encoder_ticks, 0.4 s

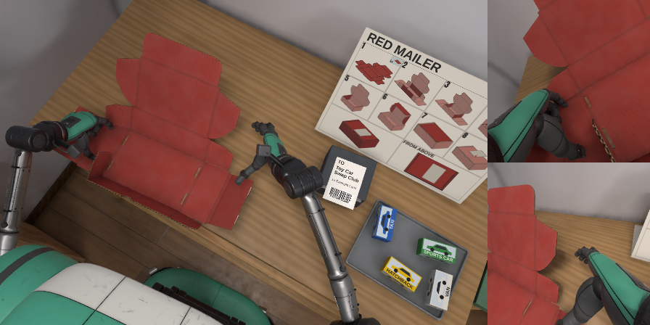R joints 44 23 -45 99 50 -61 55, 516 57 83, -22 65 -73, 97 16 -15, 96, tips 14 -34 109, 21 127 110, 4 127 111, -12 126 109, -30 123 85. L joints -10 29 33 114 51 -75 -8, 404 427 16, 0 -16 -99, -100 -4 1, 55, tips 15 0 125, 14 -95 125, 6 -44 74, -10 -40 66, -21 -39 60. Torso joints 226. Base. Camera 200 -77 960, 31 13 -94, 43 -90 2
2553,2315,1534,3178,2615,1357,2677,96,14,-34,109,21,127,110,4,127,111,-12,126,109,-30,123,85,1937,2373,2423,3349,2629,1195,1952,55,15,0,125,14,-95,125,6,-44,74,-10,-40,66,-21,-39,60,226,0,0,2048

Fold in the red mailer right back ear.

2532,2332,1509,3241,2539,1329,2725,96,15,-36,106,21,130,107,4,131,108,-12,131,105,-30,124,84,1929,2355,2418,3334,2629,1222,1932,53,17,-3,126,15,-98,125,6,-44,74,-10,-40,66,-22,-39,59,225,0,0,2048
